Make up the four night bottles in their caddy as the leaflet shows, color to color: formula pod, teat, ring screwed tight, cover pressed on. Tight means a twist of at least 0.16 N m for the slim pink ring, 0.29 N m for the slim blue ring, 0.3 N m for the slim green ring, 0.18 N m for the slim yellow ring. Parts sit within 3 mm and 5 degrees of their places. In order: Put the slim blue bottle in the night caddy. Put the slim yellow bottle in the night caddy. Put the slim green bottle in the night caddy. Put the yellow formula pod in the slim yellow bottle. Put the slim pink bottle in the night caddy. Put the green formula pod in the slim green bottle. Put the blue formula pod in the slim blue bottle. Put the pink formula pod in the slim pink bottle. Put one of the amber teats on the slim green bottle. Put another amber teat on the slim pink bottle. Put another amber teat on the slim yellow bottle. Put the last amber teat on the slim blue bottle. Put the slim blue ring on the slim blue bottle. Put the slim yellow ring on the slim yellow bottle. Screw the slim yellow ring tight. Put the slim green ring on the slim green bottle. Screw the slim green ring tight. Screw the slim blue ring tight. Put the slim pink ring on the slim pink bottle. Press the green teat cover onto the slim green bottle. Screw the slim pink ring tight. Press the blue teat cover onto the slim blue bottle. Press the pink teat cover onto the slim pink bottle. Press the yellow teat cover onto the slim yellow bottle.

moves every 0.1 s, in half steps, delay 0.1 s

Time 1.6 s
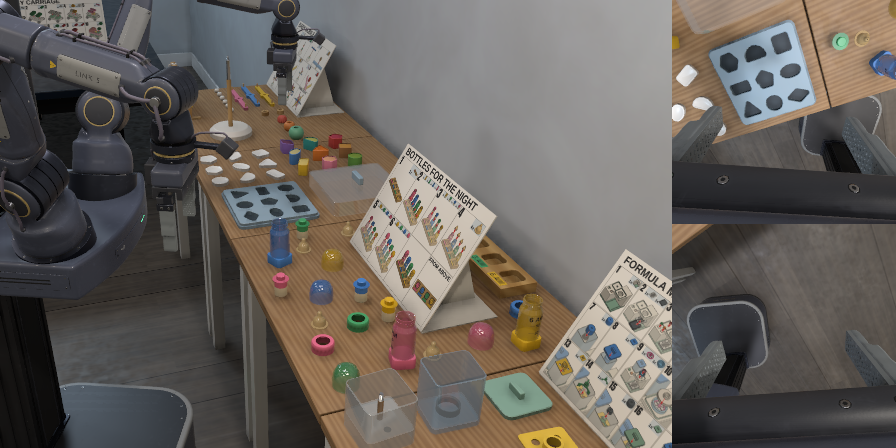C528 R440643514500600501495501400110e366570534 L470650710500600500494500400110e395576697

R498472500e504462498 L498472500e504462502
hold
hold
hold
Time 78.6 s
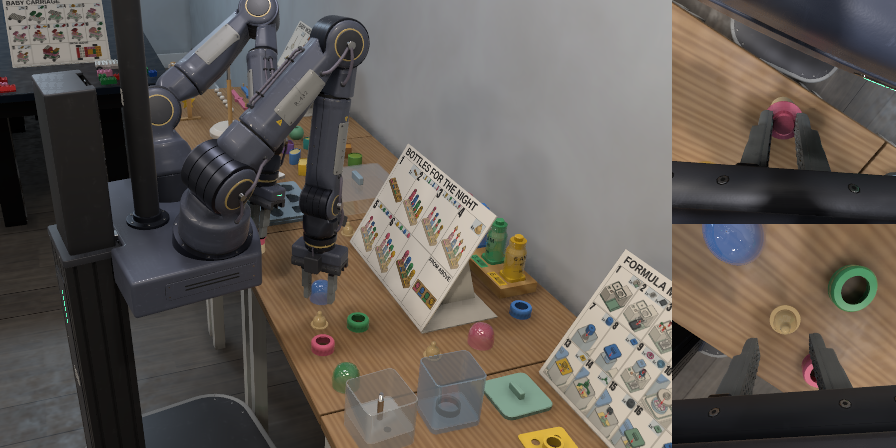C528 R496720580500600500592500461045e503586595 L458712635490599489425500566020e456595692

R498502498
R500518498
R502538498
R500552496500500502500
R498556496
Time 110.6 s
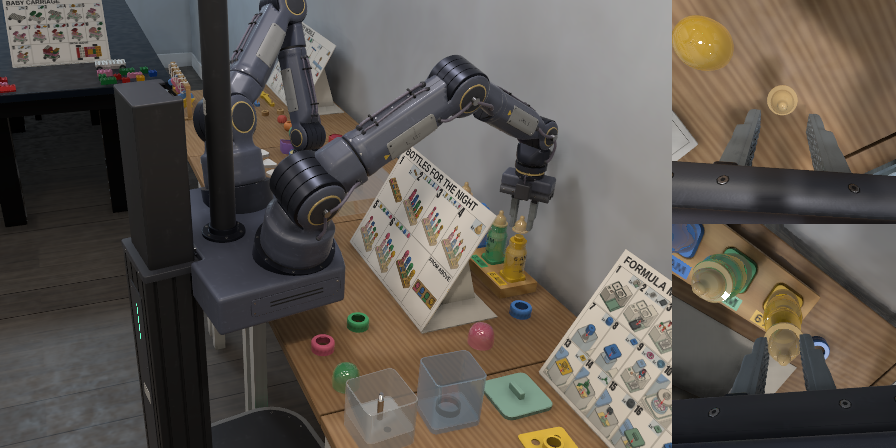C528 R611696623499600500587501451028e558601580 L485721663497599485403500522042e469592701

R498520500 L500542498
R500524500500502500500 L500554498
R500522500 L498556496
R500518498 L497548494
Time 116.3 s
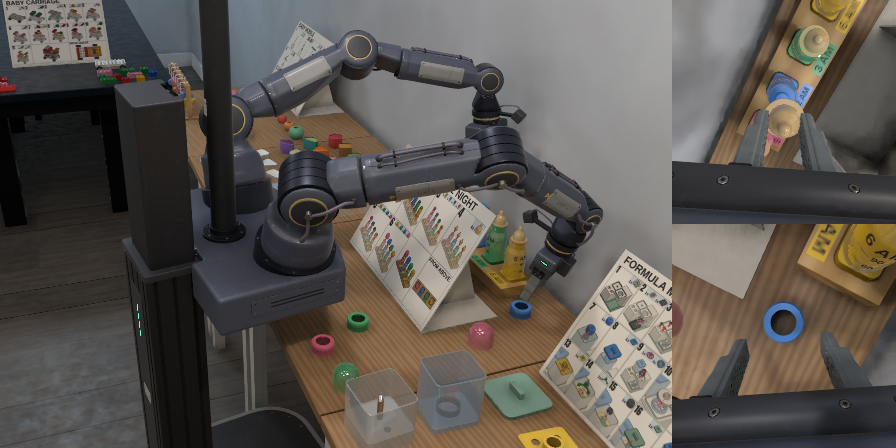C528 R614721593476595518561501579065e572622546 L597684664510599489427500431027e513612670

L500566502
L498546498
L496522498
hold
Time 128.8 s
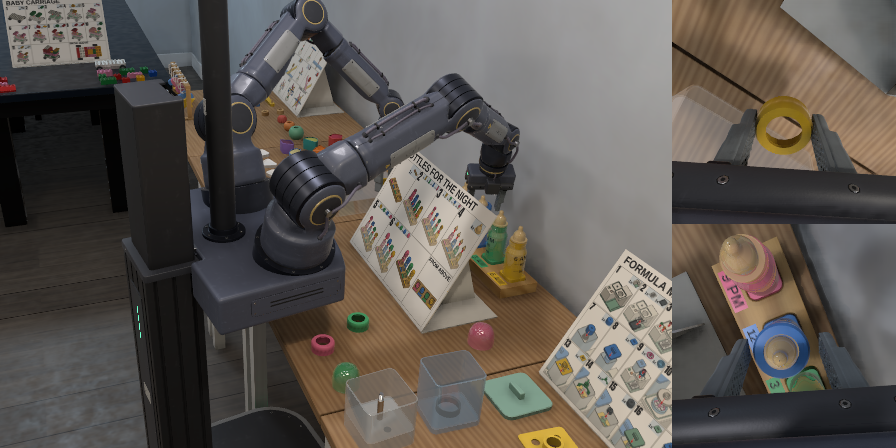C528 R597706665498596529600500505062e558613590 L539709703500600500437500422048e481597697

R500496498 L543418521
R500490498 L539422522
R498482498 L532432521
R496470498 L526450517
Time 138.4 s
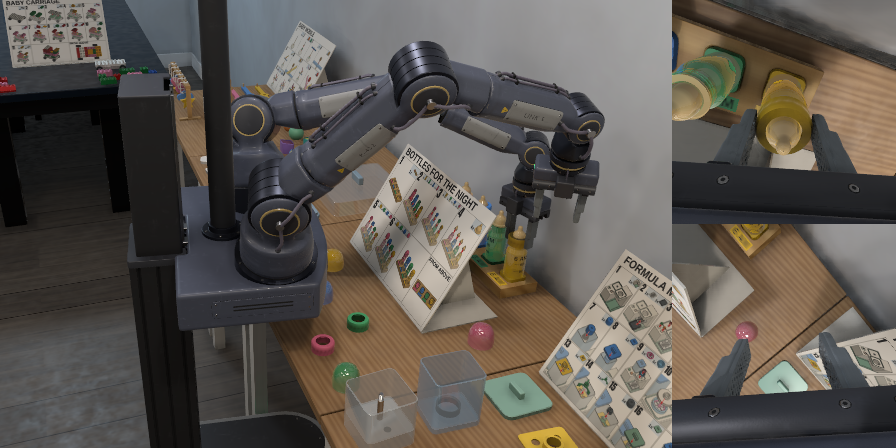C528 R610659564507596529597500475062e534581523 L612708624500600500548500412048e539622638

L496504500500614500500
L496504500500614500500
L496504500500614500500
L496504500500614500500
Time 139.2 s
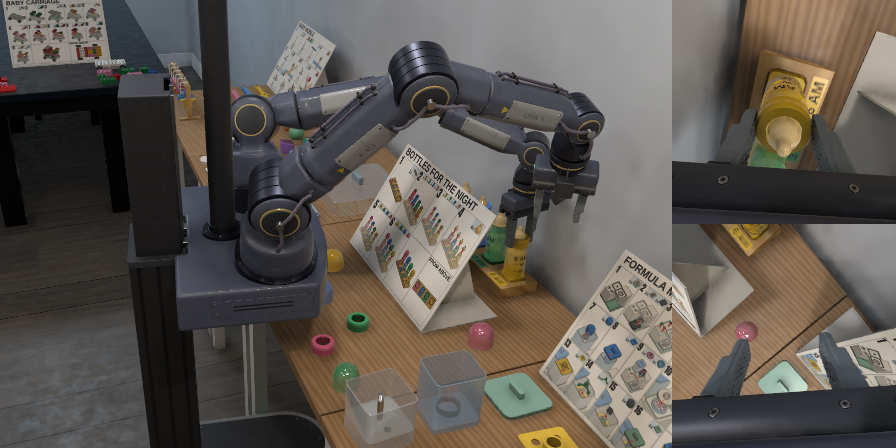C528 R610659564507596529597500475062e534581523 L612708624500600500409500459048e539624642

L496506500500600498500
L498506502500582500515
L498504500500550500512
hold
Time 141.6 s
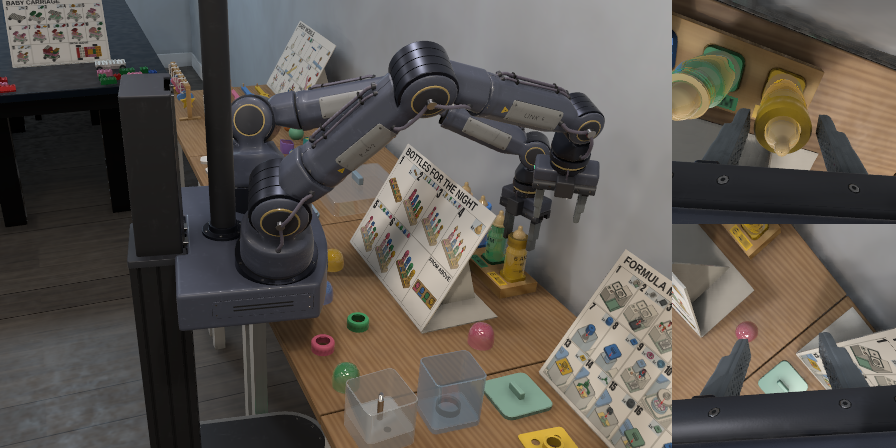C528 R610659564507596529597500475062e534581523 L612708624499600500566500425060e539622637

L496496502500388500500
L498498502500390500500
L498498502500390500500
L496498500500392500500
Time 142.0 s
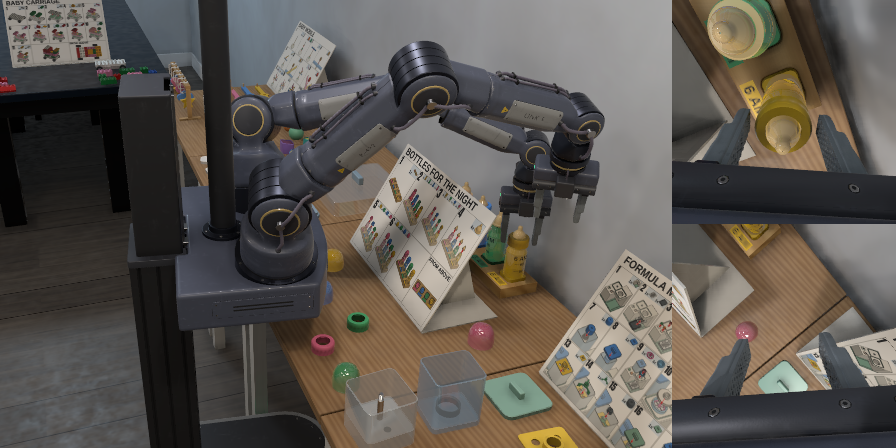C528 R610659564507596529597500475062e534581523 L612707624499600500600501496060e539621635

L496496500500402500500
L498498500502420500500
L498498500502450500500
hold
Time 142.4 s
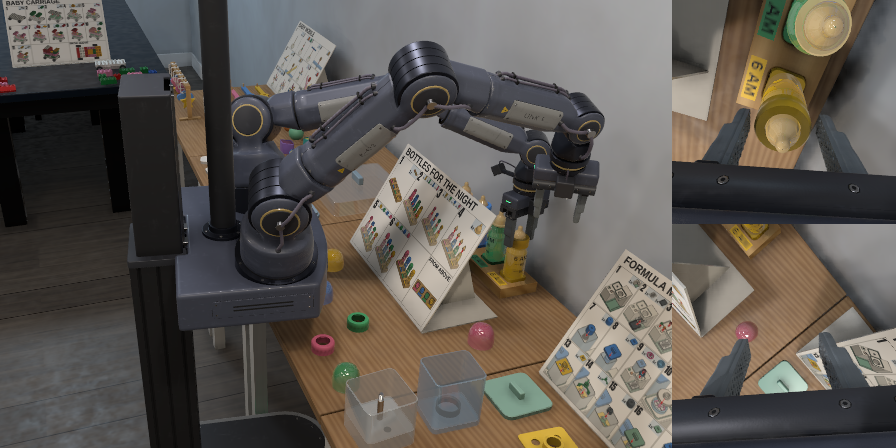C528 R610659564507596529597500475062e534581523 L612707624499600500578501562060e538621632

hold
L496498502500502498485
hold
hold
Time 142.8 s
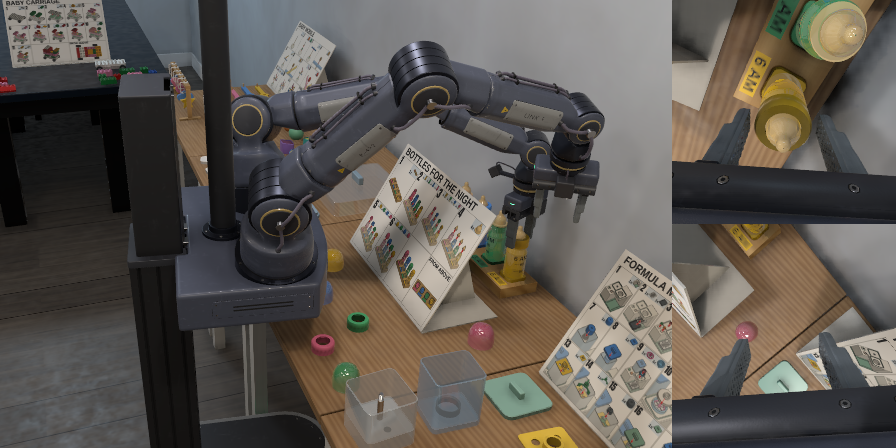C528 R610659564507596529597500475062e534581523 L612707624500600500573500568060e538621632

L498500500
hold
hold
L498500502498504500500
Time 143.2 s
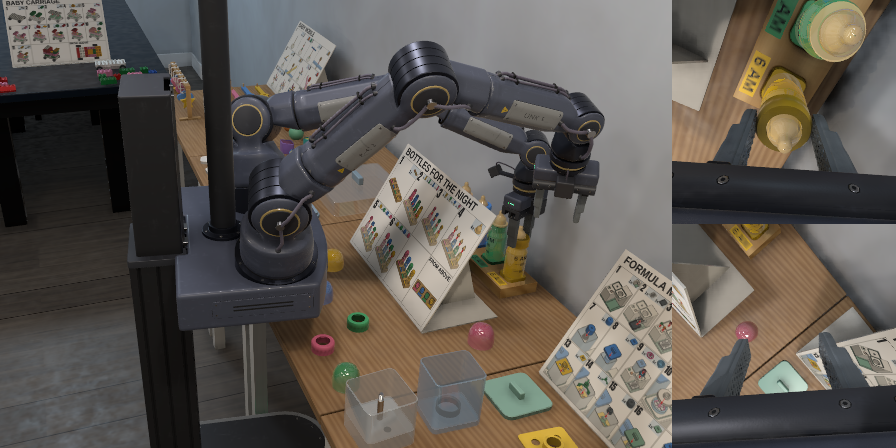C528 R610659564507596529597500475062e534581523 L612707624500600500573500568049e538620632

L496500500500532500500
L496500500500562500500
L496500500500590500500
L496500500498604500500
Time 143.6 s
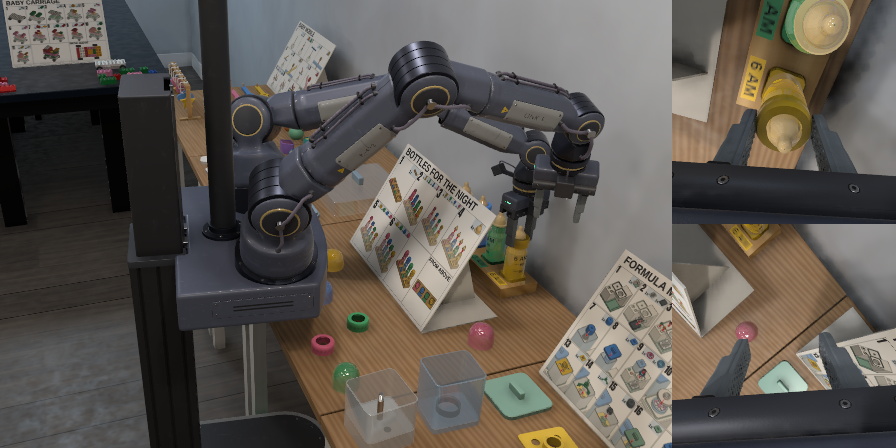C528 R610659564507596529597500475062e534581523 L612707624500600500587500550048e538620632

L496502500500612500500
L496502502500610500500
L496502502500612500500e506514519
L496502502500610502500
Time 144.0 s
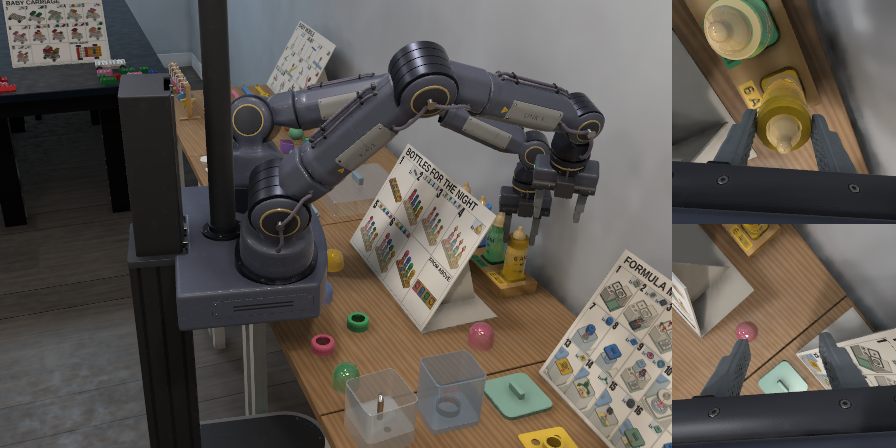C528 R610659564507596529597500475062e534581523 L611707624500600500596500473048e539621635

R498498502 L496502502500612502500
L496502502500612500500
L496502502502612500500
L498502502502612500500
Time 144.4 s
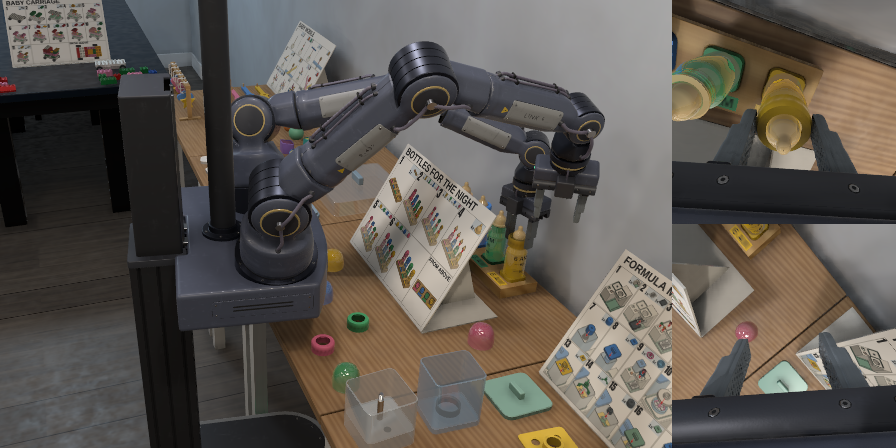C528 R610659564507596529597500475062e534581523 L611707624500600499547500412048e539622639

L498502502502610500500
L498502502500612500500
L498502502500612500500
L498504502500612498500
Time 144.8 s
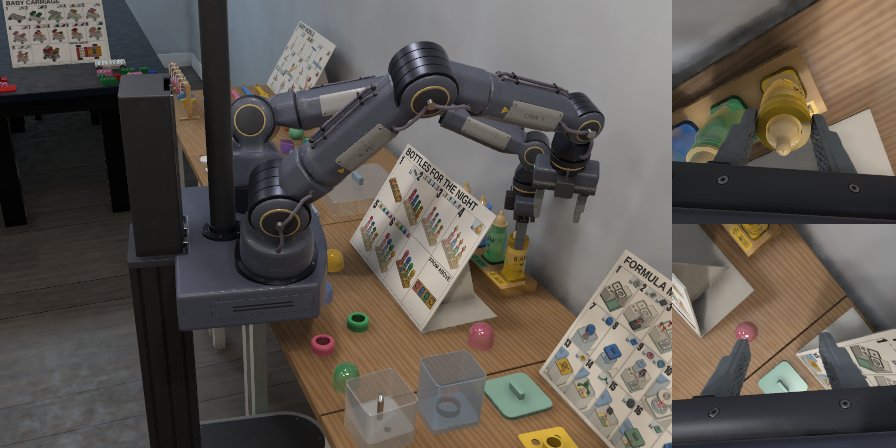C528 R610659564507596529597500475062e534581523 L611708624499600500468500405048e539623640

L498504502500612498500
L498504502500614498500
L498504500502612498500
L498504502500612498500
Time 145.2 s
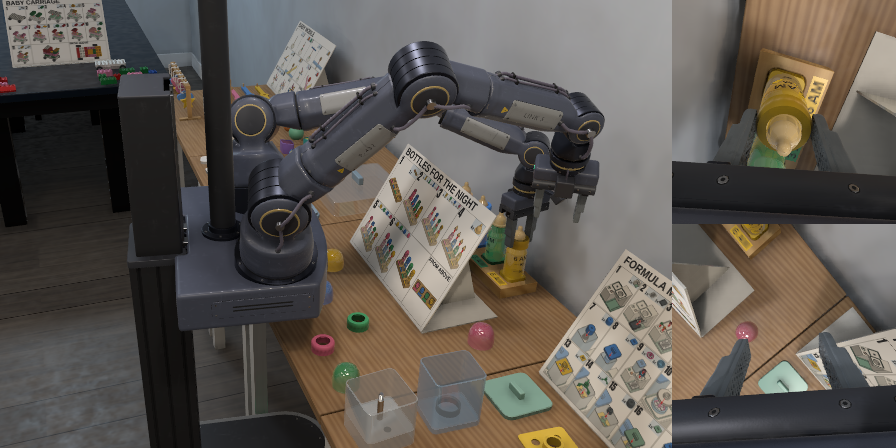C528 R610659564507596529597500475062e534581523 L611708624499600500409499458048e539624642

L498504502500598498500
L498504502500586498507
L498504500500550500500
L498502500500520500506
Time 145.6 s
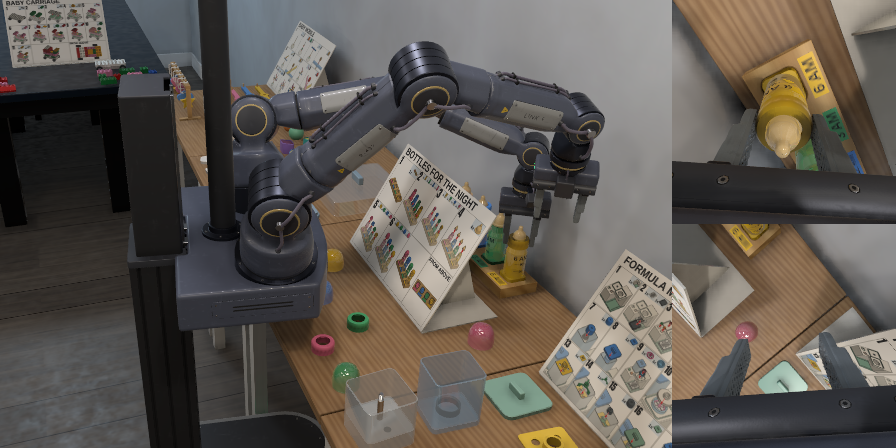C528 R610659564507596529597500475062e534581523 L612708624500600500404500527049e539625644

hold
hold
hold
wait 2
L498502502500512498500
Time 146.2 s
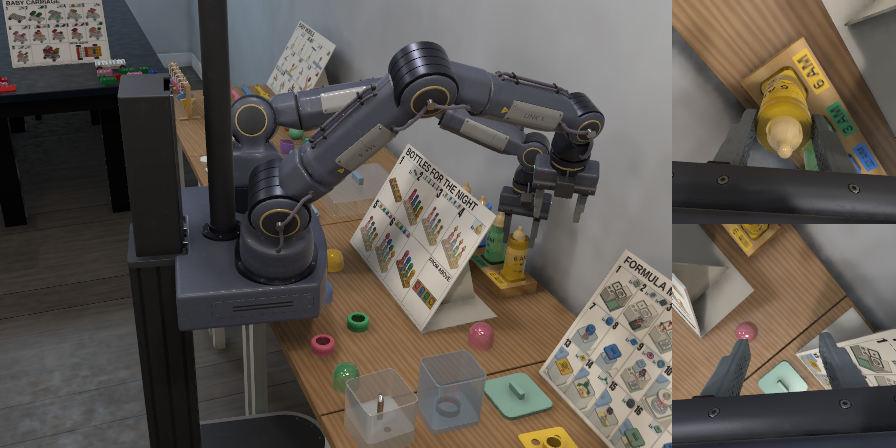C528 R610659564507596529597500475062e534581523 L612708624500600500406500534048e540625644

L498500502500524498500
L498500502500530500500
L498500502502528500500
L498500500502520498500
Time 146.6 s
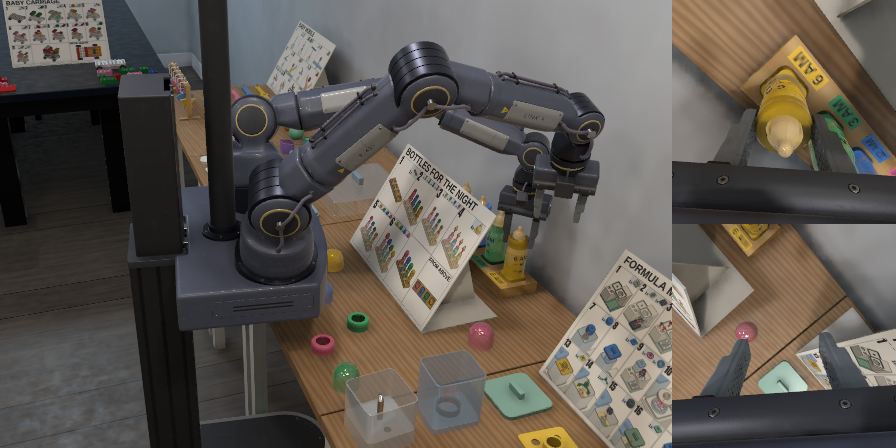C528 R610659564507596529597500475062e534581523 L612708624499600500412500548049e540626645

L498500500
hold
hold
L498500502498502500515
L498500502498502500514
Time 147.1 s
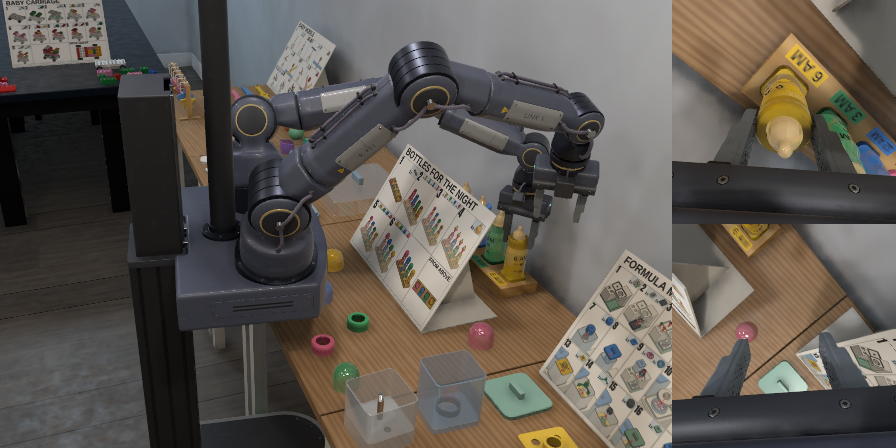C528 R610659564507596529597500475062e534581523 L612708624500600501415500553048e539625645

hold
L498500500
hold
hold
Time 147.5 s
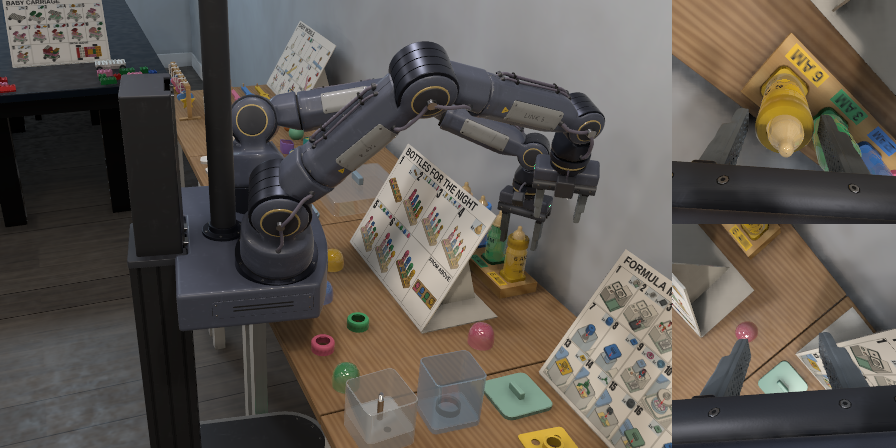C528 R610659564507596529597500475062e534581523 L612709624500600500415500553063e540626645

L496492500
L496486502
L496472500
L496458498
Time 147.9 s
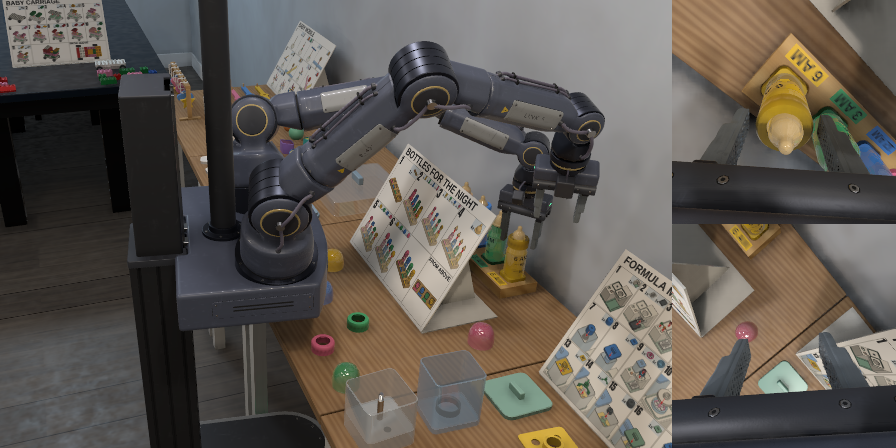C528 R610659564507596529597500475062e534581523 L612707624500600500415500553062e539625645

L498438498
L496420498
L484408498
L465408494e474434521
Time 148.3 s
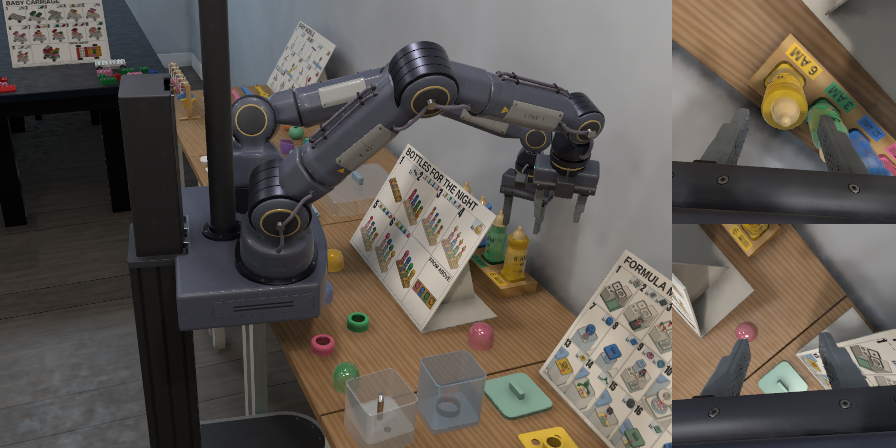C528 R610659564507596529597500475062e534581523 L612695624500600500415500553062e538618645

L447410490500502500500
L434414483
L425420478500504500500
L419424475
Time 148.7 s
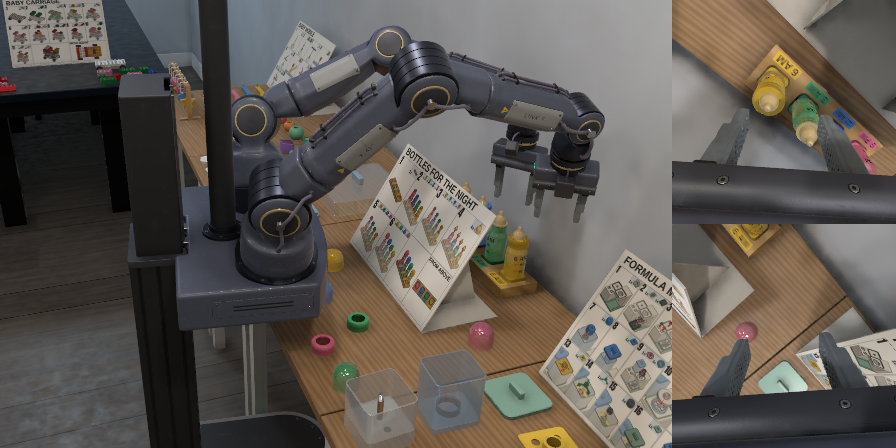C528 R610659564507596529597500475062e534581523 L602677622501600500416501554062e530601650

L415434473500506502500
L404442472500508502500
L400472471500512502500
L398510467500518500500
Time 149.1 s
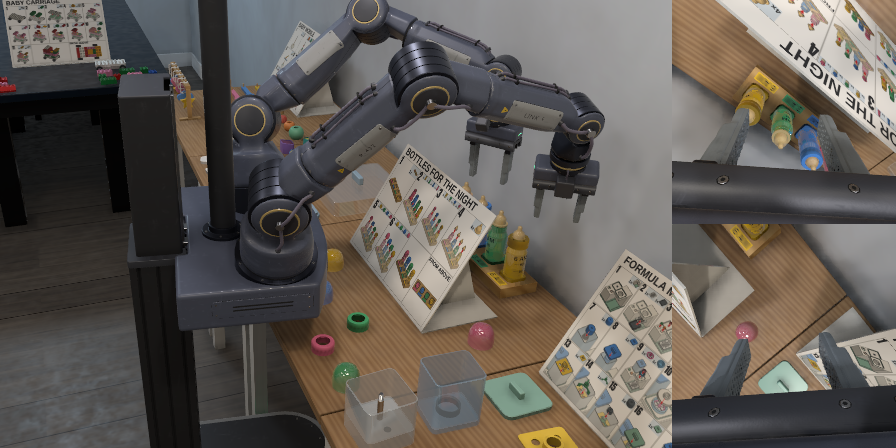C528 R610659564507596529597500475062e534581523 L584663616501600500418500558062e518585654

L405546464500524500500
L418566465500526502500
L430576467500524502500
L430584466498526502500
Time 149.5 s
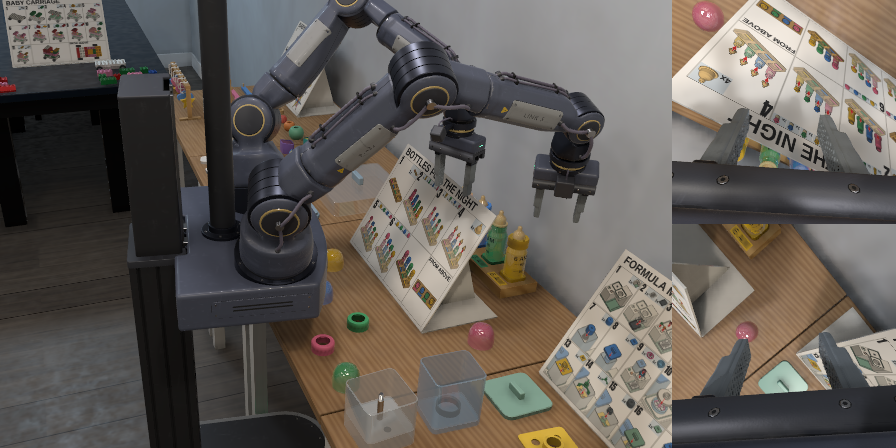C528 R610659564507596529597500475062e534581523 L565670609501600501428500570062e511579656

L432584469498526500500
L430582469500526500500
L430578469500524500500
L428582466500524500500
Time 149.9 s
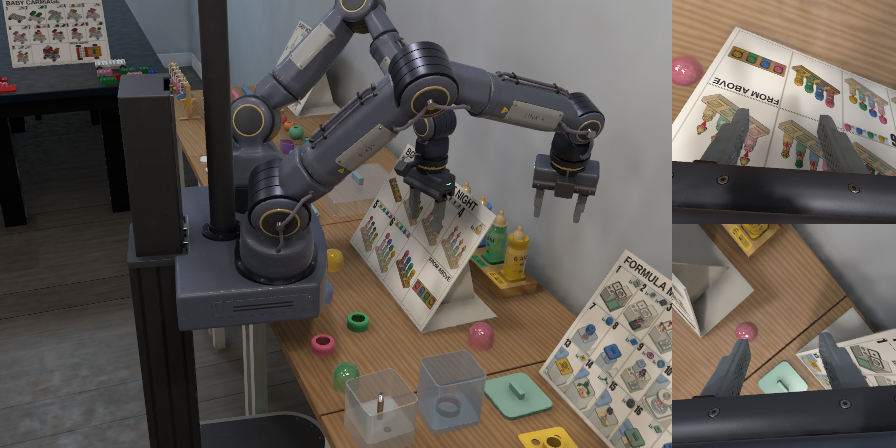C528 R610659564507596529597500475062e534581523 L551688602500600500443500582062e514581653

L428582466500524500500
L430580469500526500500
L434574469498526500500
L434574463498524500500
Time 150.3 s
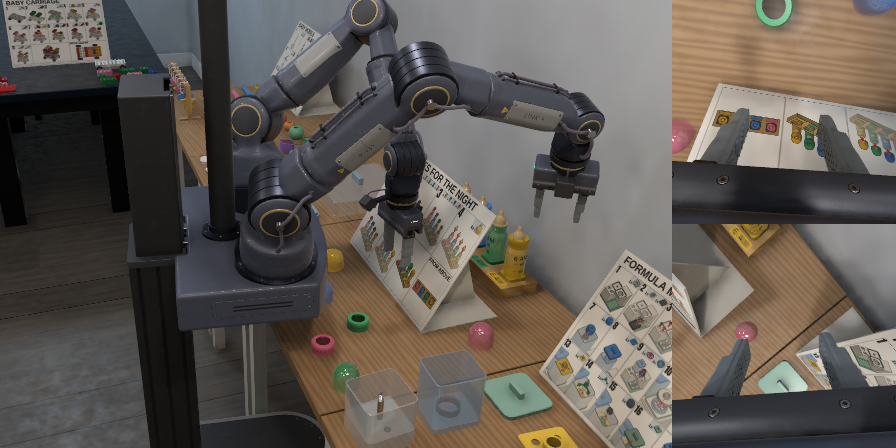C528 R610659564507596529597500475062e534581523 L537705595500600501458500591062e520586642

L436556453500520498500
L435534439500514500500
L447518443500508500500
L466520464
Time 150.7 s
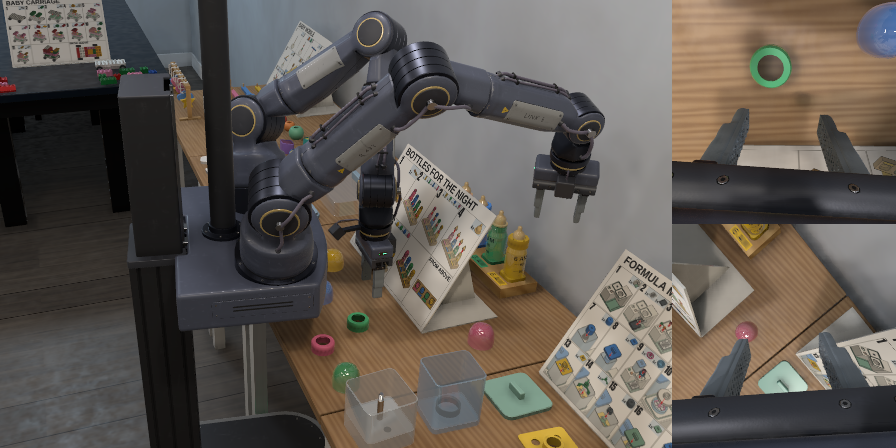C528 R610659564507596529597500475062e534581523 L523717585500600500472500596062e523591624

L484518484
hold
L498502500
hold
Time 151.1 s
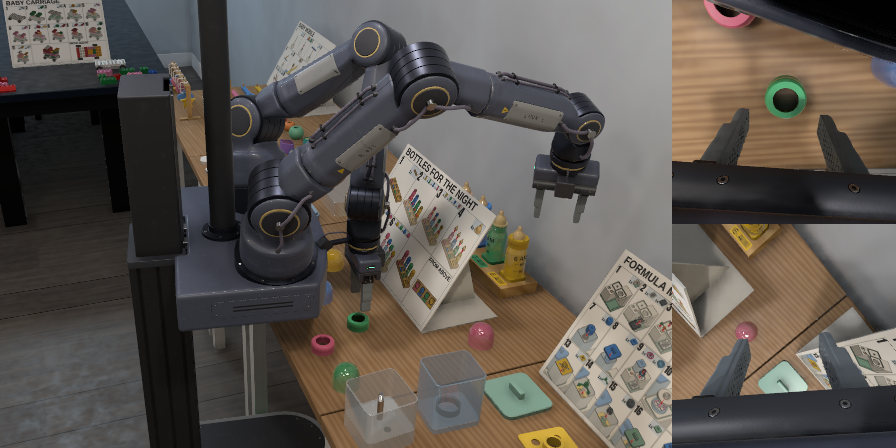C528 R610659564507596529597500475062e534581523 L518721580500600500474500597062e522593616

hold
L496522502
L492544503
L492556501
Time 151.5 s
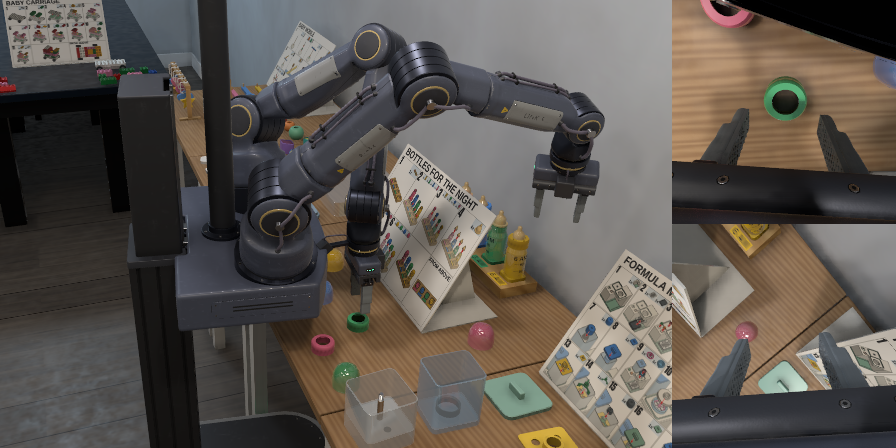C528 R610659564507596529597500475062e534581523 L518724580500600500474500596062e523594615

L494552501
L496548502
L498538502
L498522502
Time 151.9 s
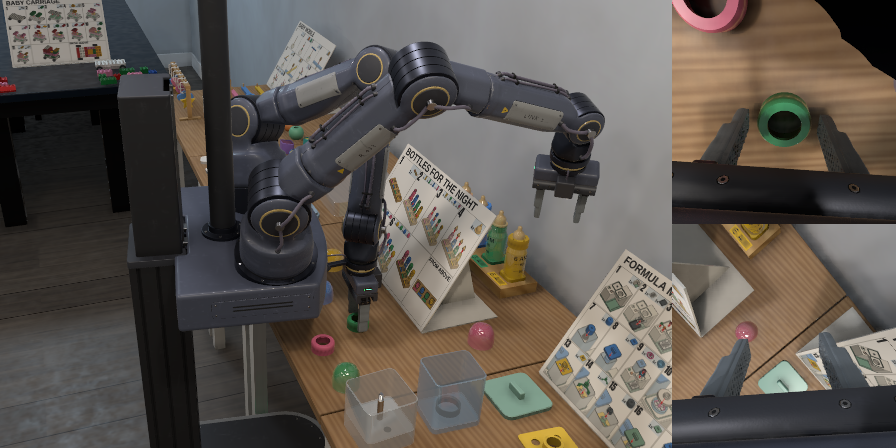C528 R610659564507596529597500475062e534581523 L518735580500600500474500597062e524602606

hold
hold
L498498500500500498479
Le505502506
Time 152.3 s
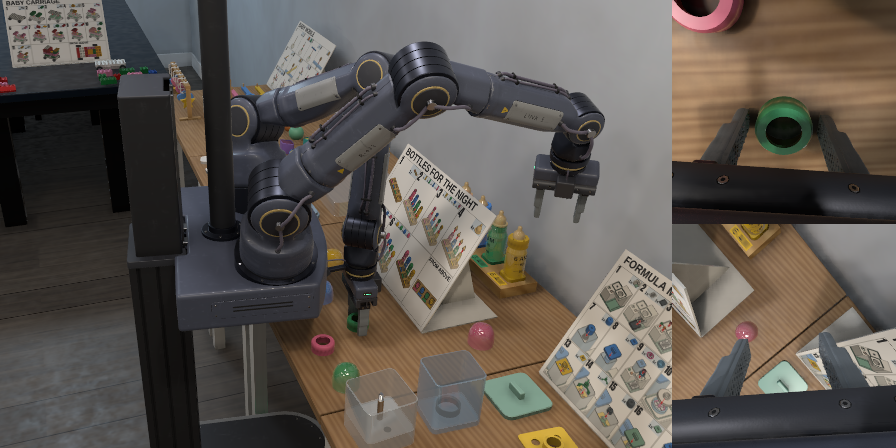C528 R610659564507596529597500475062e534581523 L518737580500600500474500597062e524604604

L498498502500500500500
hold
hold
hold
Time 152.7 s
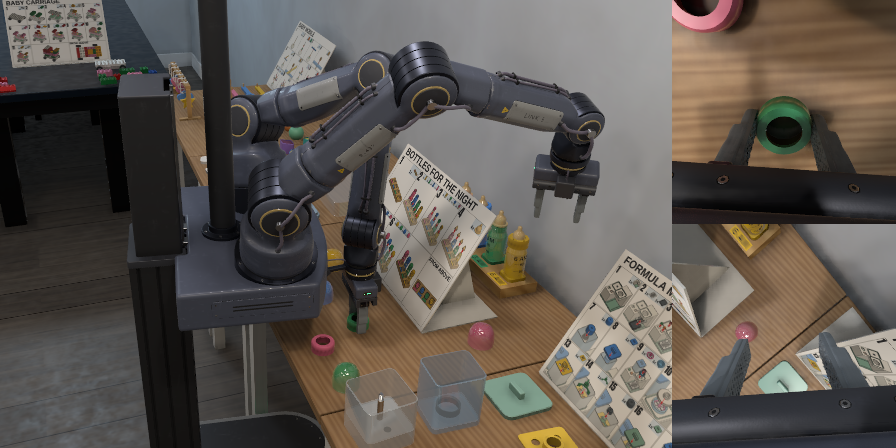C528 R610659564507596529597500475062e534581523 L518737580500600500474500597047e525605605

hold
L498492502500500500494
L498480502
L498458504
L498442504
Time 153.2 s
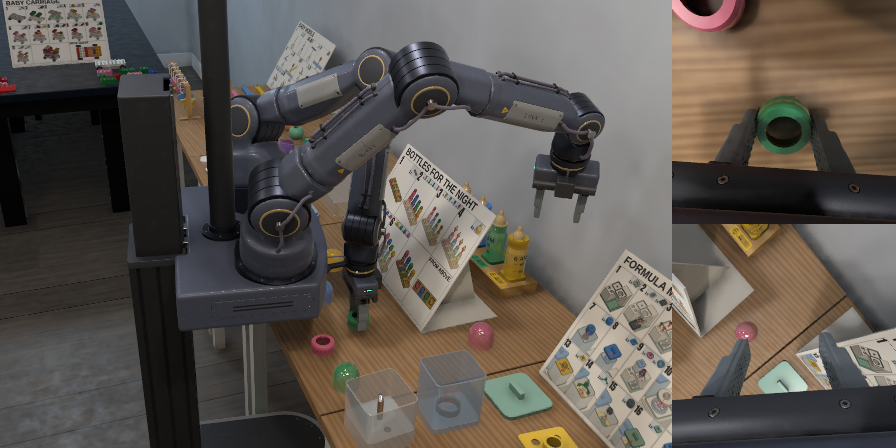C528 R610659564507596529597500475062e534581523 L518734580500600500474500597047e525603606

L498442502
L498456502
L498474500
hold
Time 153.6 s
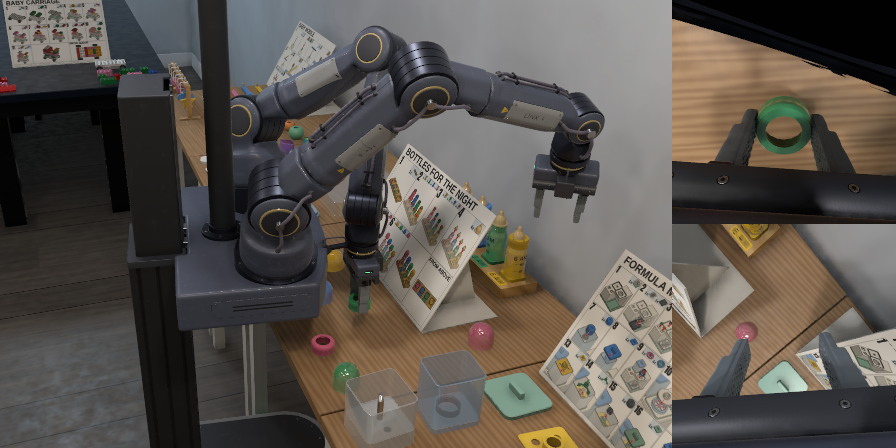C528 R610659564507596529597500475062e534581523 L518723580500600500474500597047e523595615

hold
hold
L498500502
hold
L498500502
L498500502
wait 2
L498474500
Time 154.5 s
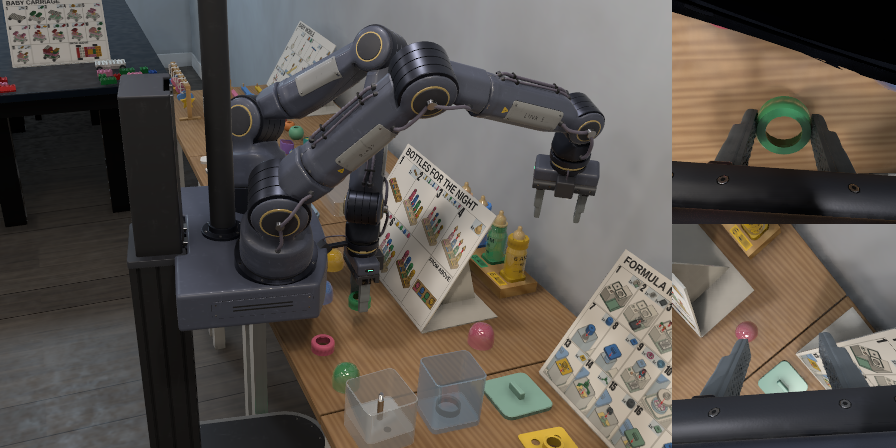C528 R610659564507596529597500475062e534581523 L518723580500600500474500597047e523595616

L498444500
L498414504500496500500
L501394506500492500500
L505384510500484500500
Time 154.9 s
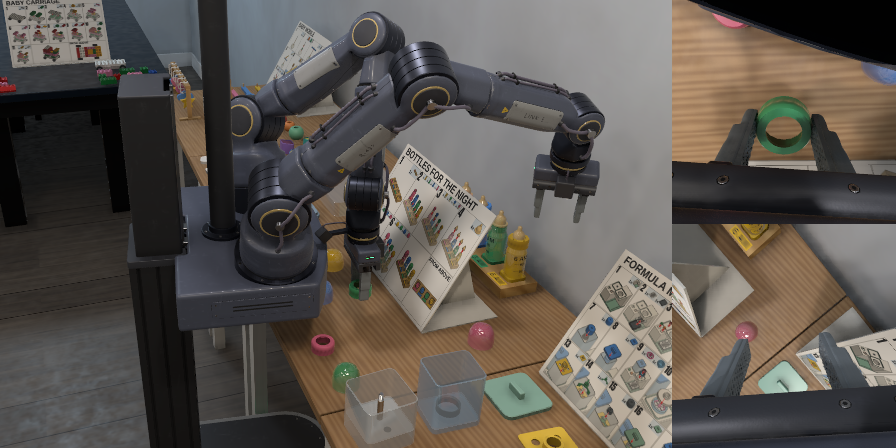C528 R610659564507596529597500475062e534581523 L518713580500600500473500596047e521589623

L506390513500476500500
L512392517500464502500
L522392520500452502500
L531412527500440500500
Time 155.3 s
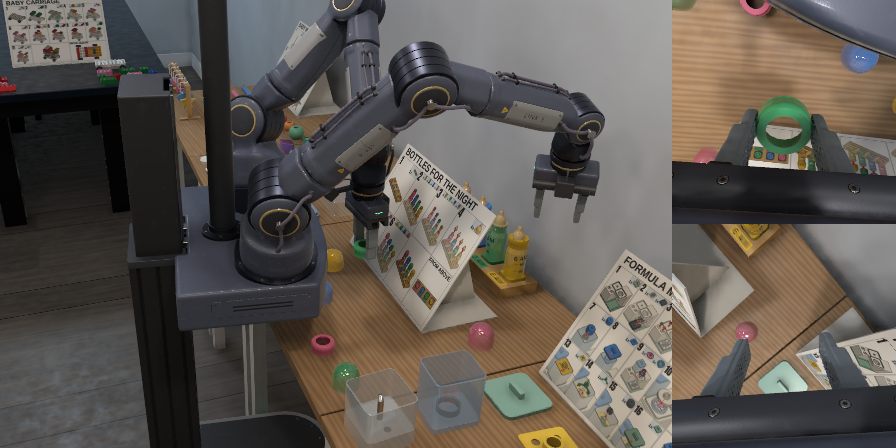C528 R610659564507596529597500475062e534581523 L520689583501600500456501590047e510576639

L538434532500430500500
L542454536500424500500
L542472532500424500500
L542482532502422500500
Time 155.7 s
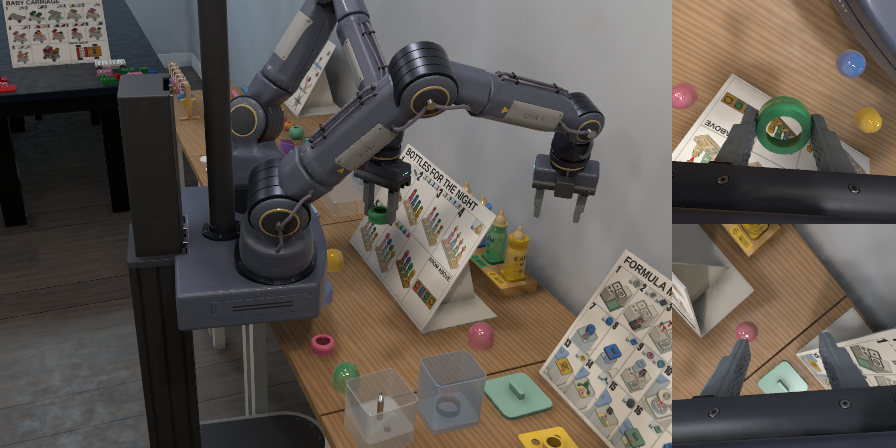C528 R610659564507596529597500475062e534581523 L528674589500600500420500559047e501570647

L542488534502424500500
L544490533500426500500
L544490535500424500500
L544490535500426500500
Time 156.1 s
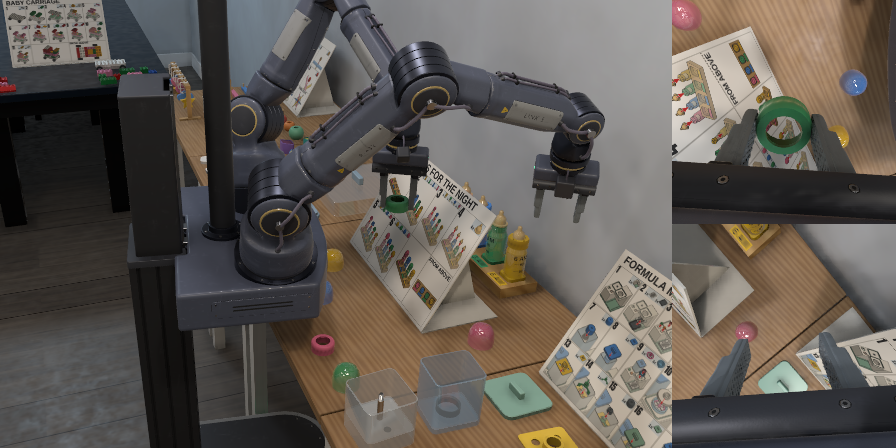C528 R610659564507596529597500475062e534581523 L537671596500600500400500507047e499568648

L544488535500426498500
L542490534500424498500
L540490534502424500500
L542490534500424500500
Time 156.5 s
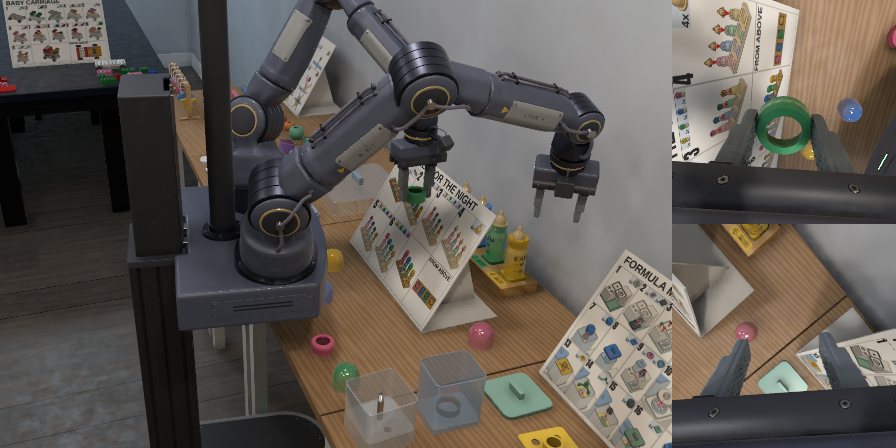C528 R610659564507596529597500475062e534581523 L547669603500600500411500454047e498568647

L544488533500426498500
L544490533500424498500
L540492532500424500500
L540492532500426500500
